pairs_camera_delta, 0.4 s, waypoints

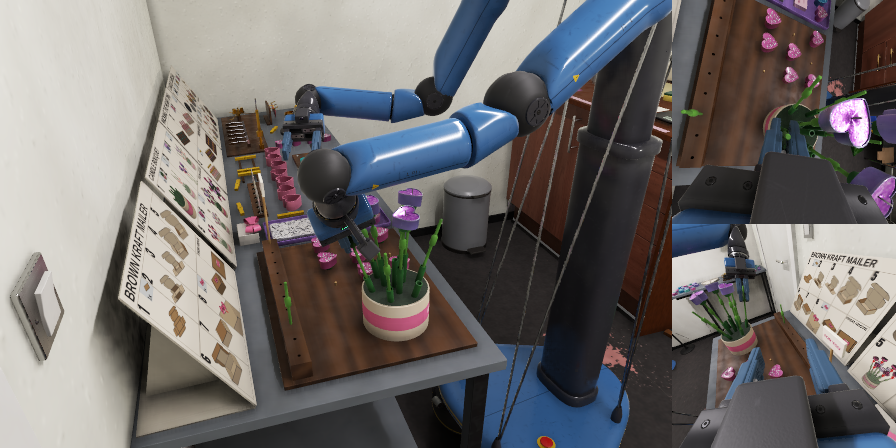R -83 -166 1164, -6 72 -70, -99 2 10, 57. L 27 31 888, 19 43 88, 91 -41 0, 11. Base. Camera 660, -6 -88 -48

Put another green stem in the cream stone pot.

R: position x=+0 y=+0 z=+0 | L: position x=+7 y=+14 z=+10 rotation rx=-0.4 ry=-0.6 rz=+0.2 grip=-3 | base forward=+0 left=+0 turn_left=+0.0
